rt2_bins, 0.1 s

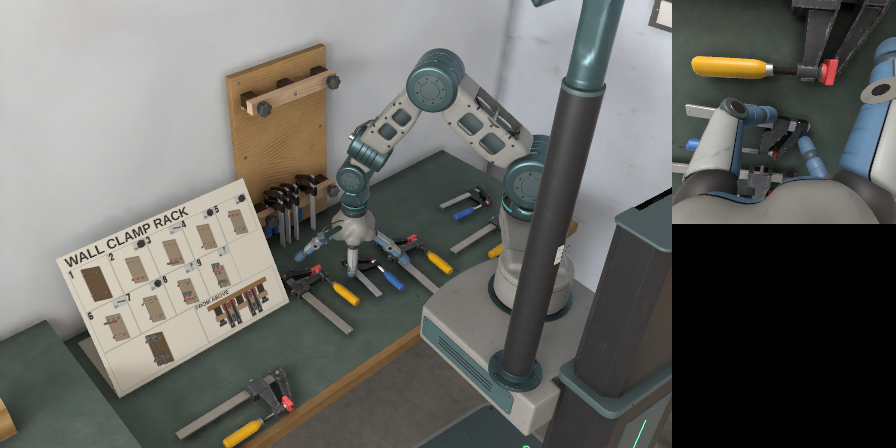R 487 106 21, 1 1 -100, 81 -58 0, 49, tips 0 -25 156, 125 0 136, 0 43 161, -126 0 136. Base. Camera -533 855 1119, 65 -45 -61, -57 -82 0

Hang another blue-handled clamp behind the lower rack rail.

0 130 128 128 129 126 125 200 128 128 128 128 128 128 128 128 128 128 128 128 128 128 128
